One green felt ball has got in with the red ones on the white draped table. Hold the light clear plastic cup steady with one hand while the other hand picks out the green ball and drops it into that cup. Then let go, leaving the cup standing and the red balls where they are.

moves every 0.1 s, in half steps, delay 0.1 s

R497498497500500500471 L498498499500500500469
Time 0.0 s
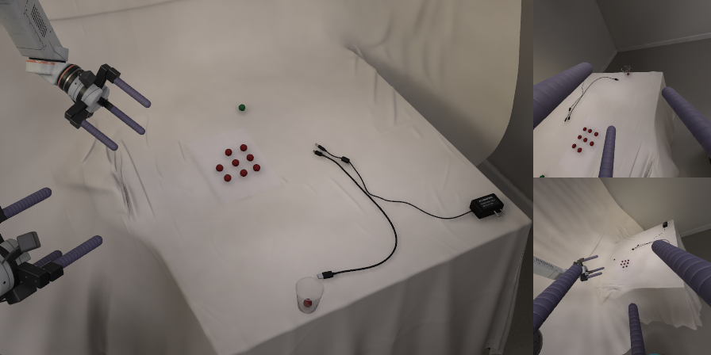C545 R434728449555523580583477450116e357701310 L444771558581533451445514418116e380661548

R507500504503502503500 L509492492504502501500e522494477
R525502514506506505500 L527484481510508506500e553488438
R544506522509508508500 L546476468517512511500e572484401
R555510528512510510500 L562470458521514513500e562482387
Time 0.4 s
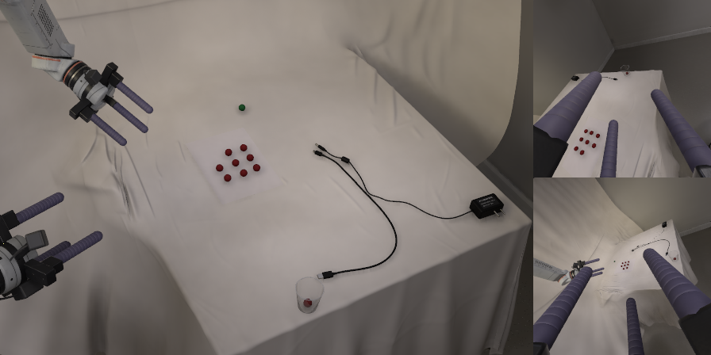C545 R438728452557523579582481447087e361703311 L448769556577539450441516421085e385660542

R561510531514512515500 L569466453524516515500e544484387
R562510535514514515500 L569462456524518515500e531490390
R563510538515514513500 L569462456525518516500e529498393
R565512537517514514500 L573462455527518515500e526504399
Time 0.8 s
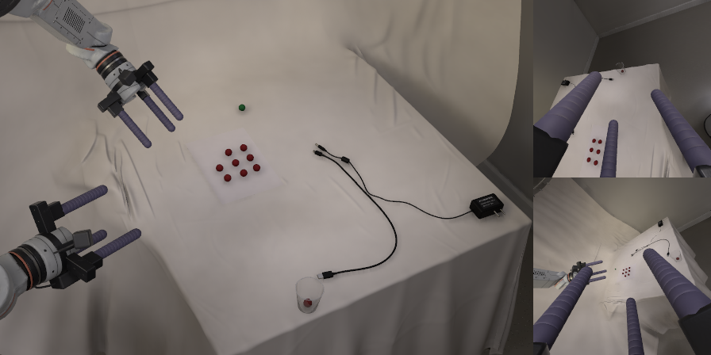C545 R453731459561521576578496438087e375711318 L464762546565557449429521433085e396657517

R568516534517514514500 L576462452527520515500e527512407
R569518533515514513500 L574466453525520516500e528520418
R568518532515516513500 L574466453525518516500e527524428
R566520533517516514500 L573466455527518515500e524524444
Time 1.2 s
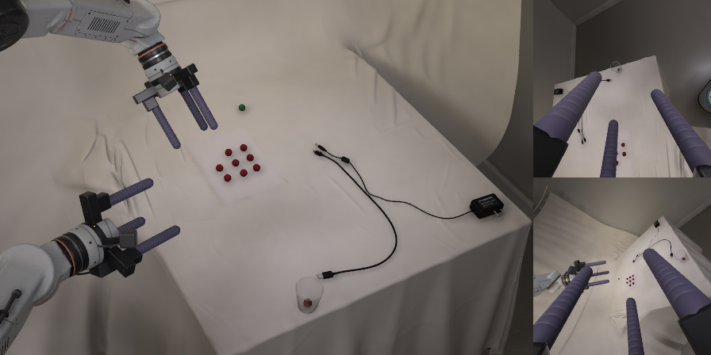C545 R469735467567520572571512431087e388720329 L482755536549574454417523449085e401659496

R566520533517514514500 L573466455527518515500e526526457
R566522530515514513500 L576466454525518514500e533532465
R566522530515514513500 L576468454524518515500e540540471
R565526529515514516500 L573472455525518516500e545544481
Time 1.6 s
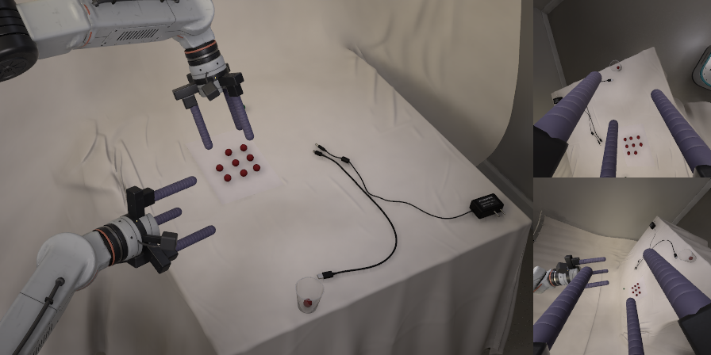C545 R484741475572520567561528426087e398730341 L499748526533588464408521466085e407664485

R560528528514514515500 L573476457524516512500e546544492
R557526525514514512500 L572478456518512510500e547546503
R554526523514514512500 L569480456512510508500e548548515
R554530523514514512500 L572486456506506502500e549548523
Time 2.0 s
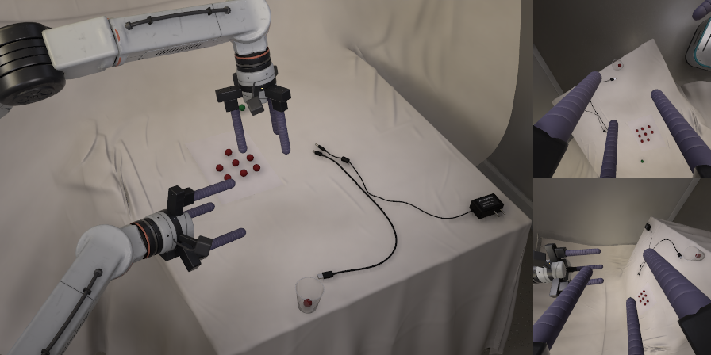C545 R499747481576521562550542424087e404738354 L516743516519595476403514480085e416673483

R553532521514514512500 L574492453e548552530
R551534520514512512500 L570506452
R548534518514512512500 L563520457
R539528513511510509500 L544530467
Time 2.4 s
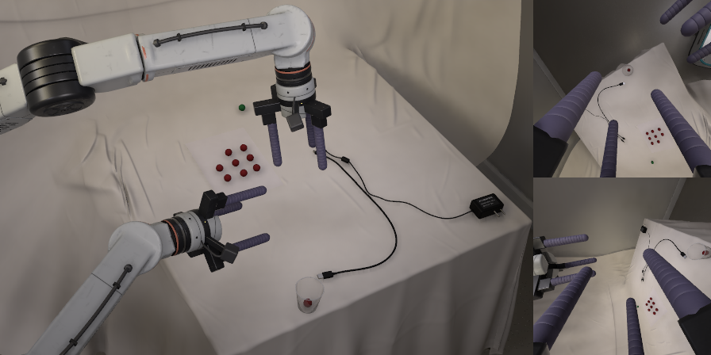C545 R511756486579523557538554425087e407746366 L533744507517596478403514482085e426684488

R528522508508508506500 L523534480
R511510502505504504500 L508522488
hold
hold
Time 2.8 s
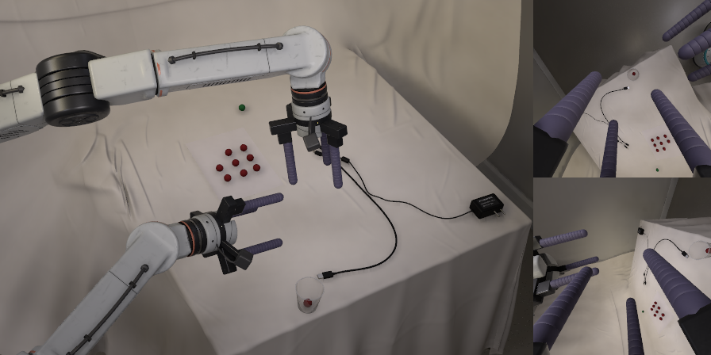C545 R517760488580524554532560426087e408750374 L538750503518596477403514482085e431691490

hold
hold
hold
hold
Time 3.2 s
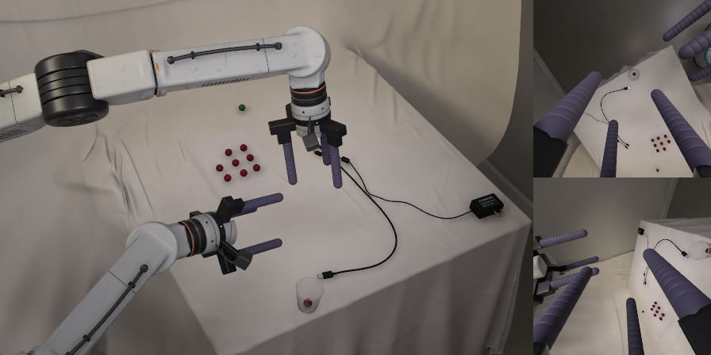C545 R517760488580524554532560426087e408750374 L538750503518596477403514482085e431691490

R494494498 L491496498
hold
R496496499
hold
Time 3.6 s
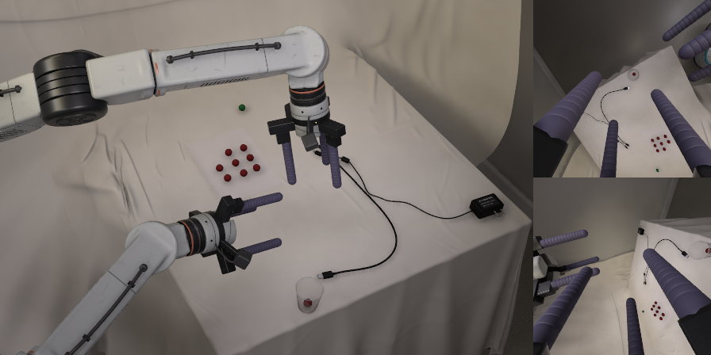C545 R516760488580524554532560426087e408749374 L538750503519596477403515482085e430690490

hold
L496500499
R496502499 L494504498
R494510498e502514504 L494510498e509528502
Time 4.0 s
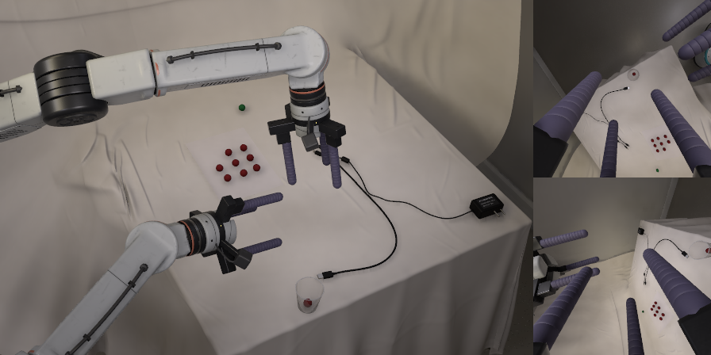C545 R517760488580524554532560426087e408750374 L538750503519596477403514482085e430691490

R497520497e502524504 L497518497e509540505
R500528497e500532506 L497528497e508546509
R498534499e500536506 L496534499e506548508
R496540499e500544506 L496542499e506552505
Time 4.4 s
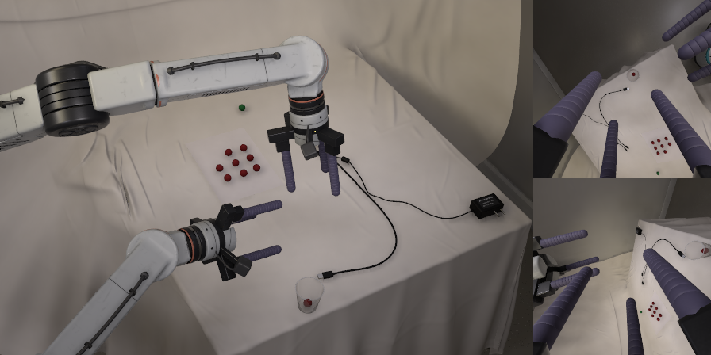C545 R517766488580524554532560426087e408754374 L538756503518596477403514482085e430696489

R496546499e499548504 L497546497e507552504
R496544499e500546506 L496544499e507550504
R497538497e500540506 L496538499e506548505
R497532497e502536504 L496532499e506546508
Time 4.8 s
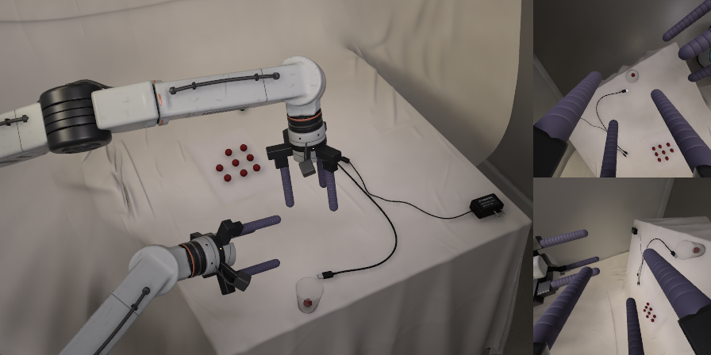C545 R517776488580524554532560426087e407764374 L538766503519596477403514482085e431705489

R496534499e500536506 L494532498e506548508
R496536499e500540506 L494536498e506550508
R497538497e500542506 L497540497e508552506
R498534499e500538506 L497534497e508550506
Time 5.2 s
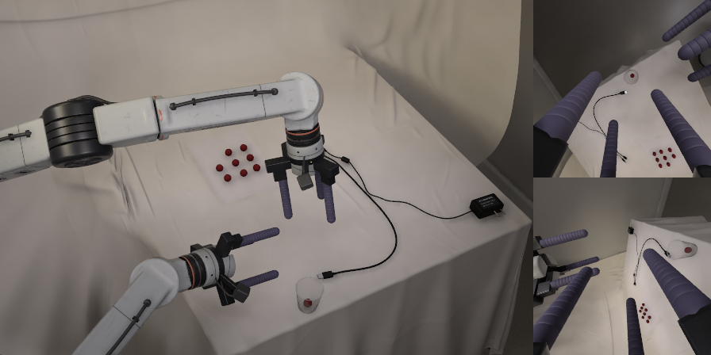C545 R516785488580524554532560426087e407773374 L538775503518596477403514482085e430713489

R498534499e500538506 L496534499e508548506
R496534499e500538506 L496534499e506548508
R496536499e502538504 L496536499e506550508
R497538497e500542506 L496538499e506552505
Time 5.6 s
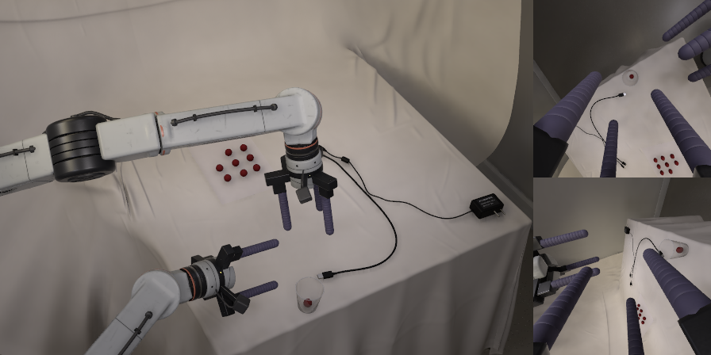C545 R516793488580524554532560426087e407781374 L538783503518596477403514482085e431722489

R497538497e500542506 L497538497e506550505
R497536497e500538506 L497534497e506548508
R497534500e500538506 L496532499e506548508
R497536500e500540506 L496536499e506550505
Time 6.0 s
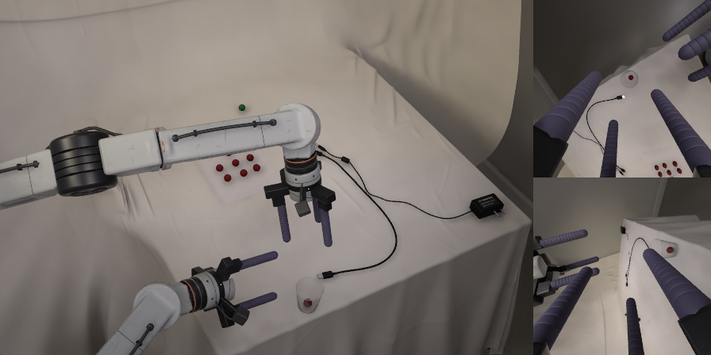C545 R516802488580524554532560426087e407790374 L538792503518596477403514482085e431731489

R496534499e500538506 L496536499e506548505
R497534497e500538503 L496534499e506548508
R497538497e500542506 L497538497e505550507
R498536499e500540506 L497536497e506550505
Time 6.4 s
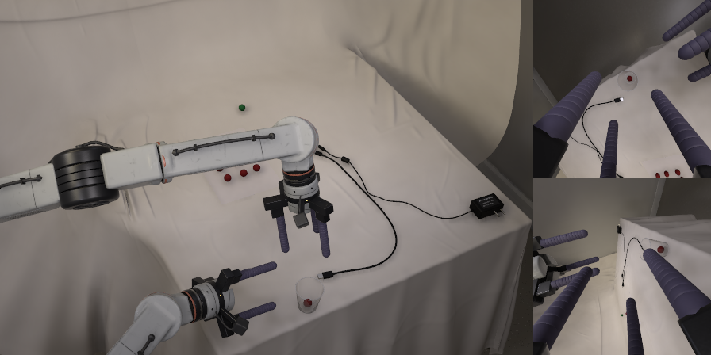C545 R516811488580524554532560426087e407799374 L538801503519596477403515482085e431739489

R498534499e500538506 L496534499e506548505
R496536499e502538504 L496536499e506548505
R496538499e500540503 L496538499e508550506
R498536499e500542506 L497538497e506550508
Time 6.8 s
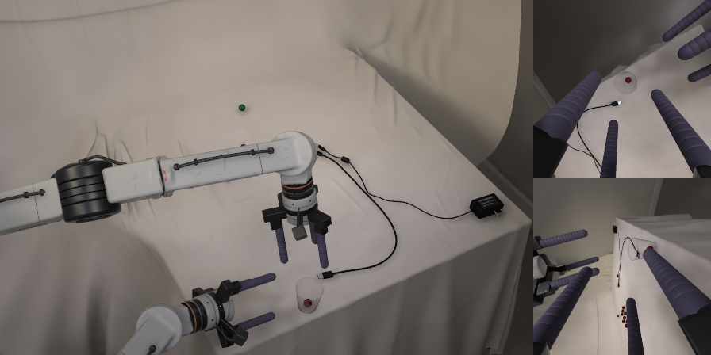C545 R516819488580524554532560426087e407807374 L538809503519596477403514482085e431748489

R498538499e500542506 L497538500e506550508
R497536500e502540504 L497536500e506550505
R496532499e502538504 L496532499e506548505
R496526499e502534504 L497526497e506546508
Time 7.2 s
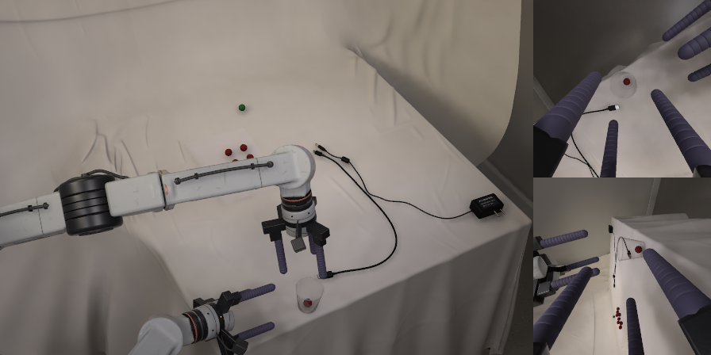C545 R516828488580524554532560426087e407816374 L538818503519596477403514482085e431757489

R497518497e502524504 L497518497e505540510
R498510499e502514504 L496510499e505526507
hold
hold
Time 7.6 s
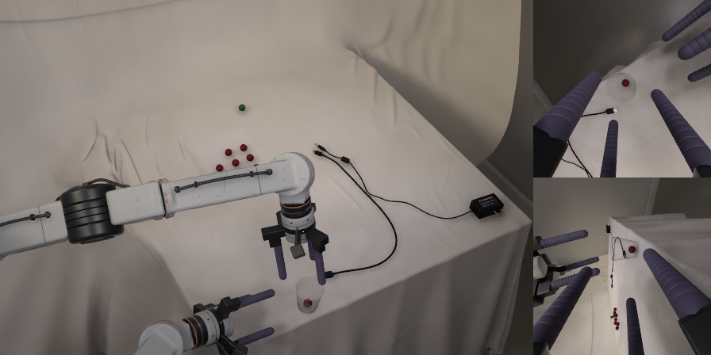C545 R517832488581524554532560426087e408822374 L538822503519596477403515482085e430764490

hold
hold
hold
L501520496
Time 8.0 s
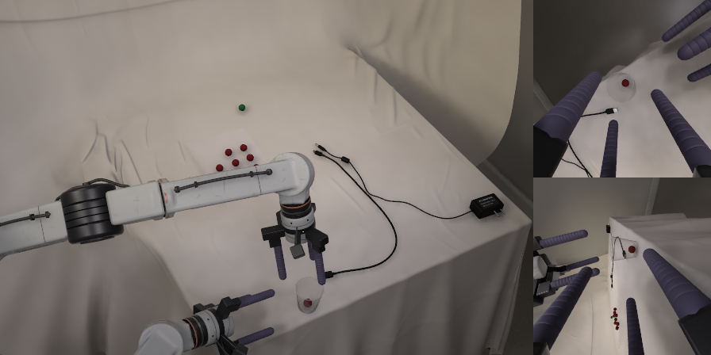C545 R516832488580524554532560426087e408822374 L538822503518596477403514482085e431763489

L506542490
L513566485
L514576483
L512564486501498498500
